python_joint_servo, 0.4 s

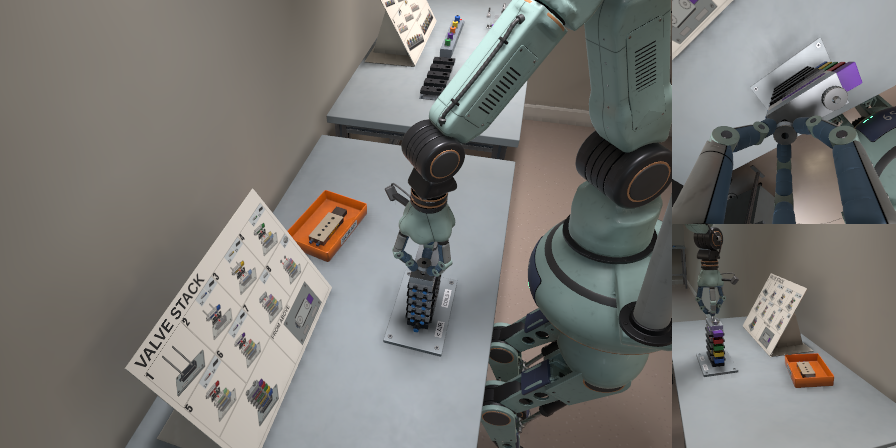R joints -34 7 127 -7 41 -167, 287 199 194, -1 -1 -100, -90 -44 1, 22, tips 0 -18 147, 18 10 146, -16 9 146. Torso joints 282. Base. Camera 208 827 887, 27 -68 -68, -95 -31 -6
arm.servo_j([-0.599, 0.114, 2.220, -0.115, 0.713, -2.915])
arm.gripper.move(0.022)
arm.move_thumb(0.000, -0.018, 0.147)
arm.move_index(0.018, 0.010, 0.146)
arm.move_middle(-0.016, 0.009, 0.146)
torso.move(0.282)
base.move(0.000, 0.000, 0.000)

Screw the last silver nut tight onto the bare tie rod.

arm.servo_j([-0.597, 0.133, 2.230, -0.118, 0.683, -2.912])
arm.gripper.move(0.007)
arm.move_thumb(0.001, -0.008, 0.142)
arm.move_index(0.007, 0.001, 0.140)
arm.move_middle(-0.009, 0.005, 0.143)
